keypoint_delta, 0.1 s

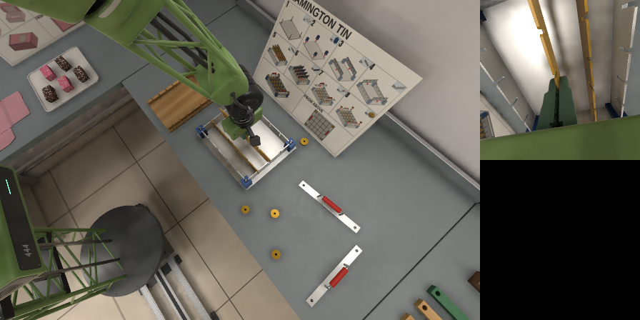R -34 654 296, 0 100 0, -76 0 -65, 2. Base. Camera 1556, -7 95 31, 100 7 0

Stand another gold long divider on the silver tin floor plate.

R500505500497500497503500503 B500500500
